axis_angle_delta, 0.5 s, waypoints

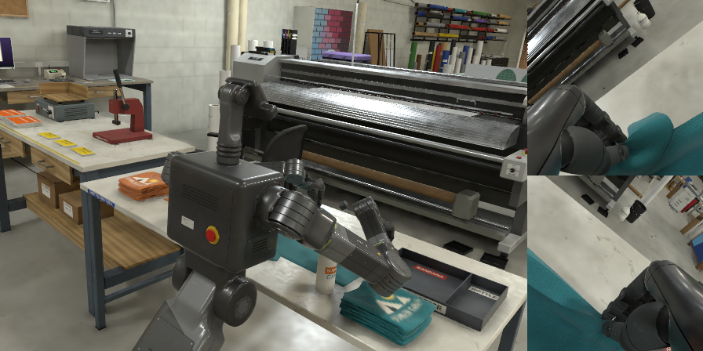R 600 -166 49, 17 0 -99, 99 -1 17, 0, tips 14 39 125, 20 51 126, 3 50 126, -12 47 122, -28 49 109. L 612 112 105, 21 0 -98, -98 1 -21, 0, tips 15 -39 125, 19 -52 126, 4 -48 125, -12 -47 122, -27 -49 110. Base. Camera -814 -861 778, 71 63 -31, 68 -73 6

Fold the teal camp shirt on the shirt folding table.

right position: -0.4 0.0 0.1; rotation: -0.03 -1.00 0.02 1.6; thumb: 0.5 3.1 -1.5; index: -0.1 -1.8 -0.8; middle: 0.1 -0.8 -0.5; ring: 0.0 0.0 0.0; little: 0.0 0.0 0.0
left position: -1.5 0.0 0.6; rotation: 0.00 -1.00 0.00 1.6; thumb: 0.4 -3.1 -1.5; index: 0.0 1.9 -0.8; middle: 0.1 0.8 -0.4; ring: 0.0 -0.1 0.0; little: 0.0 0.0 0.0
base: 0.0 0.0 0.0
